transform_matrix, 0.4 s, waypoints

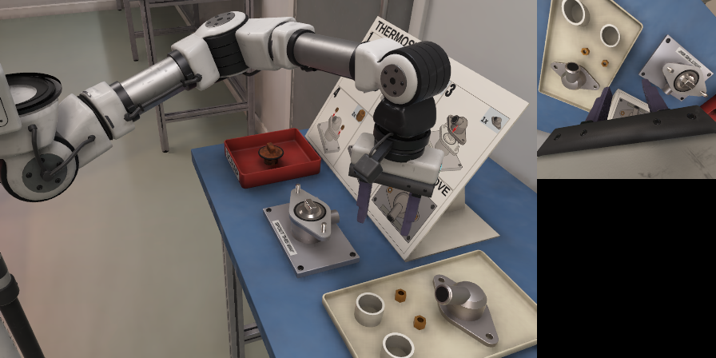R 649 -325 119, -1 0 -100, -55 84 0, 53. Camera 231 -688 568, 42 69 -58, 86 -52 0
matrix: -0.837 -0.547 -0.005 0.649 -0.547 0.837 0.002 -0.325 0.004 0.004 -1.000 0.119; gripper: 0.053

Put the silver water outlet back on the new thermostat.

matrix: -0.990 -0.139 0.001 0.679 -0.139 0.990 0.000 -0.401 -0.001 0.000 -1.000 0.110; gripper: 0.060
